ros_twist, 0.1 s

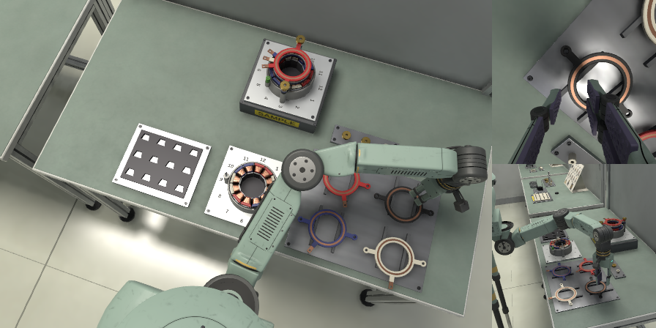R 674 -403 75, 0 0 -100, -71 70 0, 34. Base. Camera 246 -37 1193, 30 11 -95, 33 -94 0

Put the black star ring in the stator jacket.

twist: {linear: {x: -0.002, y: 0.000, z: -0.069}, angular: {x: 0.00, y: 0.00, z: 0.00}}
gripper: {position: 0.034}
cmd_vel: {linear: {x: 0.000, y: 0.000}, angular: {z: 0.00}}
